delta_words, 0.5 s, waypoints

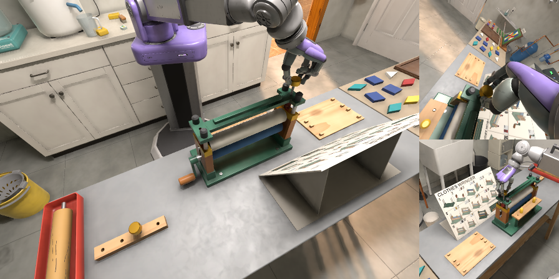R 221 313 474, 0 100 0, 96 0 27, 24, tips 15 27 122, 24 66 123, 6 66 123, -9 30 74, -17 31 64. Base. Camera 586, -6 76 65, 100 7 0

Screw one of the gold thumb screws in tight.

R left 1 cw 18 close 15t503529488i497484496m500485494r500498493l500499494
